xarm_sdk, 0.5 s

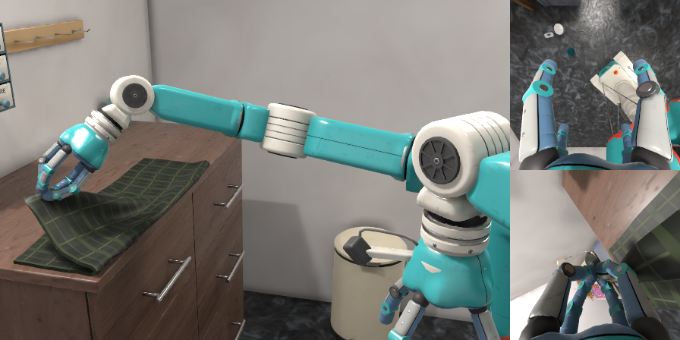R 684 -621 911, 75 1 -66, -42 77 -48, 3, tips 0 -7 120, 11 0 122, 0 9 122, -3 0 119. L 418 -27 886, 0 0 -100, 0 -100 0, 126, tips 0 73 123, 73 0 123, 0 -73 123, -73 0 123. Camera 807 260 1249, -48 -80 -35, -86 51 0
right.set_servo_cartesian([684.4, -620.7, 911.2, -144.2, 35.6, -128.5])
right.set_gripper_position(21)
right.move_thumb(0.0, -7.0, 120.1)
right.move_index(10.6, 0.0, 122.3)
right.move_middle(0.0, 9.5, 122.1)
right.move_ring(-3.4, 0.0, 119.1)
left.set_servo_cartesian([418.1, -26.9, 886.2, -179.9, 0.2, 0.0])
left.set_gripper_position(850)
left.move_thumb(0.0, 72.7, 123.1)
left.move_index(72.8, 0.0, 123.1)
left.move_middle(0.0, -72.8, 123.1)
left.move_ring(-72.8, 0.0, 123.1)

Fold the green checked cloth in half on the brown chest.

right.set_servo_cartesian([684.4, -610.9, 882.6, -144.3, 36.4, -124.6])
right.set_gripper_position(0)
right.move_thumb(0.0, 15.0, 102.0)
right.move_index(-26.5, 0.0, 88.3)
right.move_middle(0.0, -26.2, 88.1)
right.move_ring(25.6, 0.0, 90.1)
left.set_servo_cartesian([417.9, -26.9, 886.3, -179.9, 0.2, 0.0])
